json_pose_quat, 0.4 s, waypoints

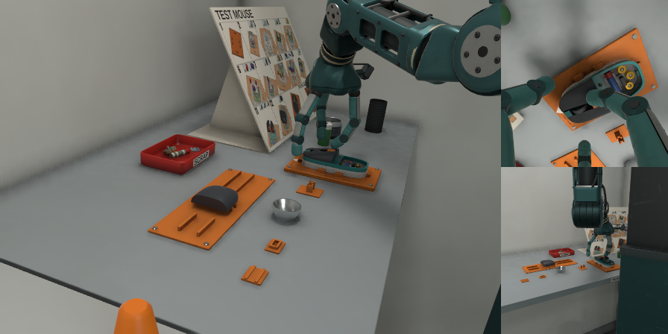R 188 -329 54, -7 3 -100, -5 100 4, 75, tips 0 -46 152, 10 6 152, -68 39 153. Base. Camera 408 441 307, -9 -92 -38, -99 7 8
{"arm": {"position": [0.188, -0.329, 0.054], "rotation": [0.035, 0.027, -0.999, -0.017], "gripper": 0.075, "thumb": [0.000, -0.046, 0.152], "index": [0.010, 0.006, 0.152], "middle": [-0.068, 0.039, 0.153]}, "base": [0.000, 0.000, 0.000]}

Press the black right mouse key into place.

{"arm": {"position": [0.188, -0.328, 0.057], "rotation": [0.036, 0.027, -0.999, -0.018], "index": [0.009, 0.005, 0.154], "middle": [-0.068, 0.040, 0.153]}}
